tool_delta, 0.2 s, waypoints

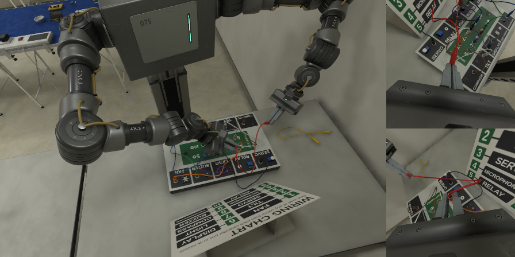R 113 663 365, 76 64 -5, -19 15 -97, 11. L 273 672 488, -48 80 -35, -59 0 81, 2. Base. Camera 831, -5 82 57, 100 6 0

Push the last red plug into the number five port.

R476513497488490491489 L520542506499520501498 B500500500
